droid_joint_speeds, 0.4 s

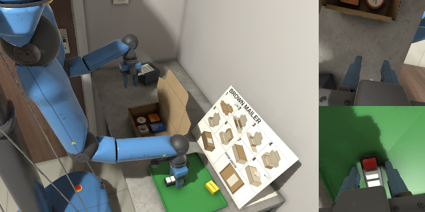R joints 8 4 83 1 -82 -8, 480 -272 821, 11 0 -99, -2 -100 0, 51. L joints 3 0 112 4 -112 -90, 425 220 951, 0 -7 -100, -100 -3 0, 40. Torso joints 788. Base. Camera 135 -760 1726, 32 68 -66, 93 -35 9

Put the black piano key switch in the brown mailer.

[0.00, 0.00, 0.02, 0.01, -0.03, -0.01, 1.00, -0.01, 0.00, 0.00, 0.00, 0.00, 0.01, 0.57, 0.000, 0.000, 0.000, 0.000]
